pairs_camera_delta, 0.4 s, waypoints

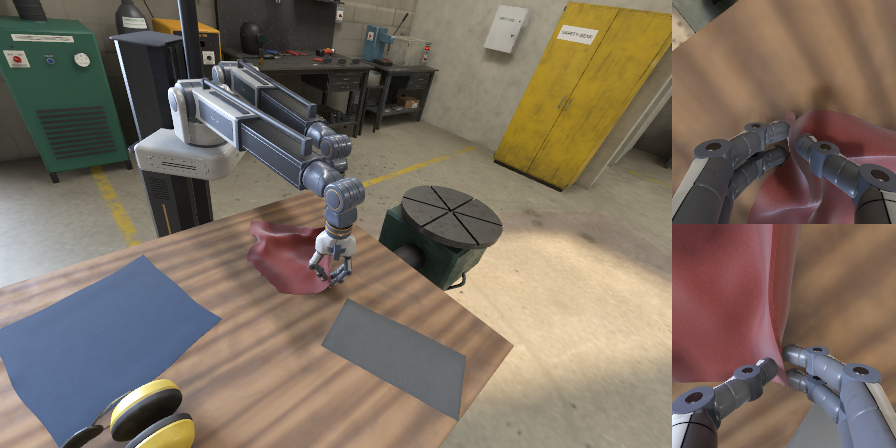R -15 134 777, -13 79 59, 99 8 11, 4, tips 0 -14 143, 12 7 145, -12 8 145. L -12 5 948, -5 87 49, 6 49 -87, 5, tips 0 18 143, 12 -3 145, -12 -5 145. Camera 609, 14 -79 -60

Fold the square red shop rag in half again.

R: position x=+2 y=+1 z=-1 grip=+55 thumb thumb_x=+0 thumb_y=-25 thumb_z=+3 index index_x=+0 index_y=+31 index_z=+1 middle middle_x=+0 middle_y=+31 middle_z=+1 | L: position x=+1 y=-1 z=+2 rotation rx=+0.5 ry=+0.0 rz=+0.1 grip=+54 thumb thumb_x=+0 thumb_y=+21 thumb_z=+2 index index_x=+0 index_y=-35 index_z=+2 middle middle_x=+0 middle_y=-32 middle_z=+2
